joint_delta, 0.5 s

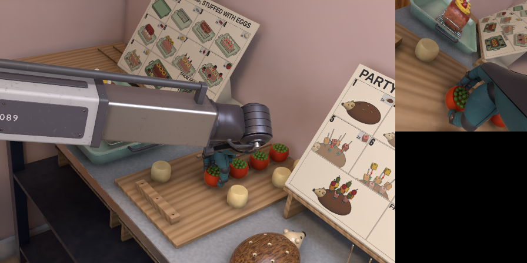R joints 15 81 183 37 -84 -102, 696 -63 41, 5 -1 -100, 17 99 0, 44, tips 16 18 121, 24 77 123, 6 76 123, -8 28 67, -17 30 58. Torso joints 704. Base. Camera 82 -802 731, 51 69 -52, 84 -53 12

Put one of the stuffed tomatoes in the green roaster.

R501514498499488508485t500516496i499494500m500488497r500501497l500501499 B500500500
